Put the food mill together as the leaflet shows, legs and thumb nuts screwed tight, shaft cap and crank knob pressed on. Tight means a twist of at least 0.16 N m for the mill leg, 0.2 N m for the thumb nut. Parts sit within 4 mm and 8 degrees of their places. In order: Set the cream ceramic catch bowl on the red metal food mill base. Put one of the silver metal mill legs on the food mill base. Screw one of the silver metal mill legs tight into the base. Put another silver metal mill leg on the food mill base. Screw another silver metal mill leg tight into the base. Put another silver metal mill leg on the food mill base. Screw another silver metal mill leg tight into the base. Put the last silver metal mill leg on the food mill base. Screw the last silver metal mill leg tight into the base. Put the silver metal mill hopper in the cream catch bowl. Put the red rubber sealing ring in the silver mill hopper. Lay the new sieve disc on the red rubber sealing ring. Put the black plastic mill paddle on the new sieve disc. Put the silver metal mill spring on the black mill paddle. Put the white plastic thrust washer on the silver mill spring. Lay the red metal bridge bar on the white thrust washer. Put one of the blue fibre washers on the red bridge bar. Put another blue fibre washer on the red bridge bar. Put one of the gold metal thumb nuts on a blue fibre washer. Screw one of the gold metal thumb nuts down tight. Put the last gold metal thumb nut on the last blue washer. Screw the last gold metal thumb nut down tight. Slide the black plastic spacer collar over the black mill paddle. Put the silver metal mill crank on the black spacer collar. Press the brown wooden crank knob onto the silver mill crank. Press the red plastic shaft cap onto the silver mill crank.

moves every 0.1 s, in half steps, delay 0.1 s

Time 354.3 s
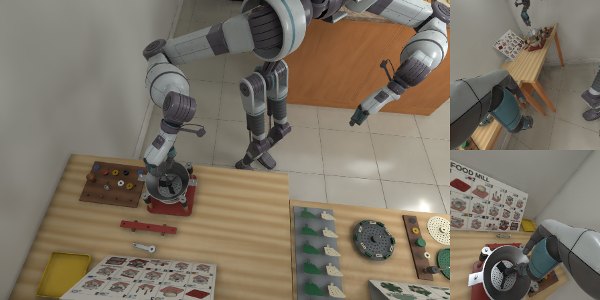C560 R452718353496600495431494428011t522536653i523580655m508554593e439702479 L649723415498600500579501562023t521472653i522412654m509446593e738679521

hold
Rt500498501i500503501m500500501
Rt499487503i500515503m499502515
Rt499471503i502529503m498515541
Rt500459499i506537499m499551556
Rt501466497i509531496m501565543
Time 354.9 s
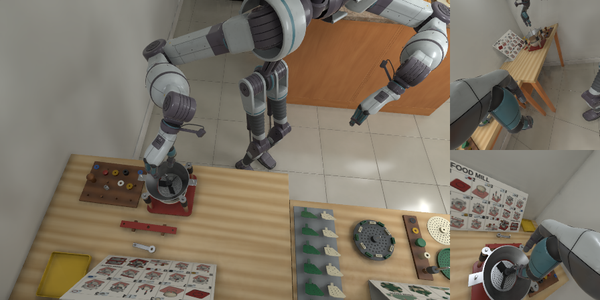C560 R453718353496600495431494428045t521516656i524603658m507561623e439702479 L649723415498600500579501562023t521472653i522412654m509446593e738679521

Rt501478496i508521496m502556520
Rm502531503
Rt500496499i502504499m501514500
hold
